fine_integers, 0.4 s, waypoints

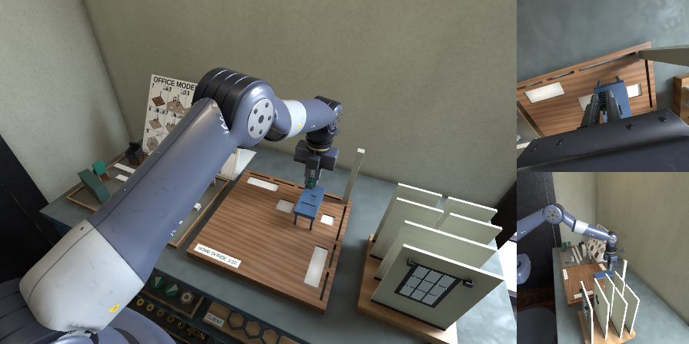R 678 -190 117, 0 0 -100, -3 -100 0, 14. Base. Camera 61 -262 660, 71 28 -65, 37 -93 1
67824,-18978,11696,31410,-434,20,1367,0,0,0

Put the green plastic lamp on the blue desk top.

67720,-19003,11463,31410,-529,-51,1104,16,-100,1
